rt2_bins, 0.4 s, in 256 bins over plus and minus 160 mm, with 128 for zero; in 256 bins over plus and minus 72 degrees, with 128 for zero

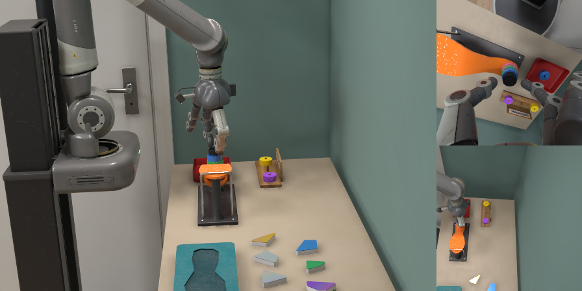R 380 -7 146, 1 0 -100, -32 95 0, 48, tips 0 -37 176, 30 123 159, 0 35 178, -30 122 160. Camera 374 -1842 755, 1 95 -32, 100 -2 -4

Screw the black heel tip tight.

0 126 129 123 128 129 148 174 128 128 128 128 128 128 128 128 128 128 128 128
